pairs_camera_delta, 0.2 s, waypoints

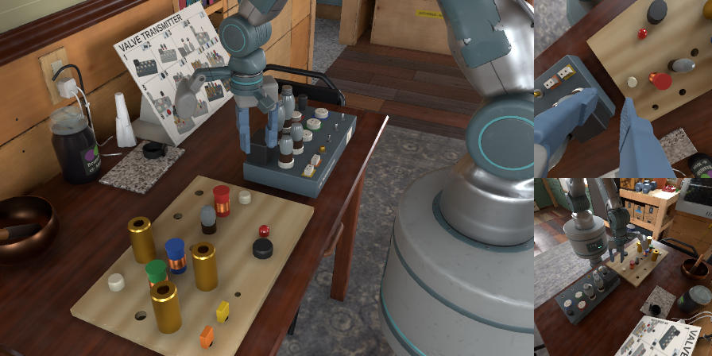R -40 -71 1015, 0 80 60, -96 17 -22, 39. Camera 696, 0 -80 -59

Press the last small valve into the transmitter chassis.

position x=-42 y=+40 z=-33 rotation rx=-0.5 ry=+1.3 rz=+1.5
